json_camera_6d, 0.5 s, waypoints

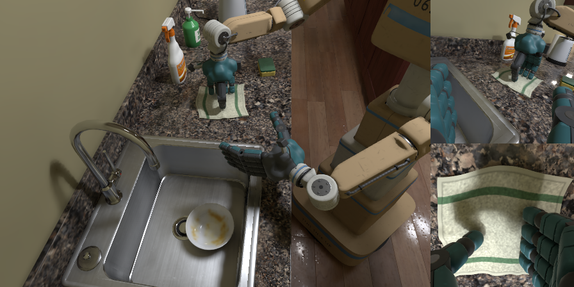R 27 -191 1135, 8 63 77, -2 -77 64, 60, tips 0 -44 180, 43 42 184, 14 42 184, -14 42 184, -43 42 184. L 116 -20 865, -56 -53 64, 76 -63 15, 156, tips 0 97 180, 43 -93 183, 14 -93 183, -14 -93 183, -43 -93 183. Camera 1650, -8 -64 -77
{"right": {"position": [0.027, -0.191, 1.135], "rotation": [-0.996, 0.070, 0.046, -0.024, -0.770, 0.638], "gripper": 0.060, "thumb": [0.000, -0.044, 0.180], "index": [0.043, 0.042, 0.184], "middle": [0.014, 0.042, 0.184], "ring": [-0.014, 0.042, 0.184], "little": [-0.043, 0.042, 0.184]}, "left": {"position": [0.116, -0.020, 0.865], "rotation": [-0.323, -0.569, -0.756, 0.762, -0.630, 0.149], "gripper": 0.156, "thumb": [0.000, 0.097, 0.180], "index": [0.043, -0.093, 0.183], "middle": [0.014, -0.093, 0.183], "ring": [-0.014, -0.093, 0.183], "little": [-0.043, -0.093, 0.183]}}

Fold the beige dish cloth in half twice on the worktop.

{"right": {"position": [0.027, -0.187, 1.136], "rotation": [-0.996, 0.070, 0.046, -0.024, -0.769, 0.639], "gripper": 0.053, "thumb": [0.000, -0.039, 0.179], "index": [0.043, 0.039, 0.183], "middle": [0.014, 0.039, 0.183], "ring": [-0.014, 0.039, 0.183], "little": [-0.043, 0.039, 0.183]}, "left": {"position": [0.115, -0.019, 0.865], "rotation": [-0.323, -0.569, -0.756, 0.762, -0.630, 0.149], "gripper": 0.156, "thumb": [0.000, 0.097, 0.180], "index": [0.043, -0.093, 0.183], "middle": [0.014, -0.093, 0.183], "ring": [-0.014, -0.093, 0.183], "little": [-0.043, -0.093, 0.183]}}
